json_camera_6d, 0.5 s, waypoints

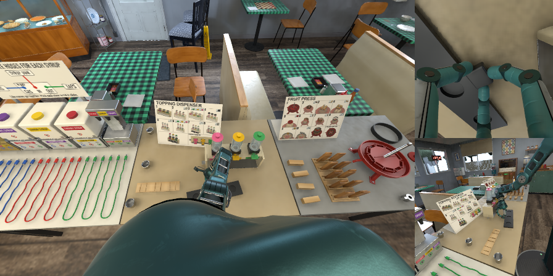R 28 256 923, 0 58 82, 73 -56 39, 30, tips 0 -28 152, 13 8 148, -23 13 152. Base. Head -25 55. Camera 923, 0 -57 -82
{"arm": {"position": [0.028, 0.256, 0.923], "rotation": [-0.681, -0.596, 0.425, 0.732, -0.557, 0.392], "gripper": 0.030, "thumb": [0.000, -0.028, 0.152], "index": [0.013, 0.008, 0.148], "middle": [-0.023, 0.013, 0.152]}, "base": [0.000, 0.000, 0.000], "head": [-0.438, 0.959]}

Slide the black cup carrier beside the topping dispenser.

{"arm": {"position": [0.030, 0.252, 0.917], "rotation": [-0.681, -0.596, 0.425, 0.732, -0.557, 0.392], "gripper": 0.015, "thumb": [0.000, -0.015, 0.148], "index": [0.011, 0.006, 0.148], "middle": [-0.008, 0.003, 0.145]}, "base": [0.000, 0.000, 0.000], "head": [-0.438, 0.959]}
